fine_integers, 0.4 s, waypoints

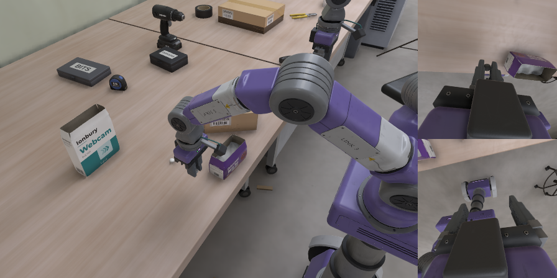R 337 -180 286, 0 0 -100, 0 -100 0, 94. L 528 257 107, 4 -11 -99, -5 -99 11, 16. Camera 152 739 788, 41 -61 -68, -84 -54 -2
33710,-17966,28589,31412,-2,-8,9400,52850,25730,10725,30316,-771,604,1590

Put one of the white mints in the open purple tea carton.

33718,-17952,28594,31416,-1,-1,9400,50357,13032,11252,29652,-1239,-58,0
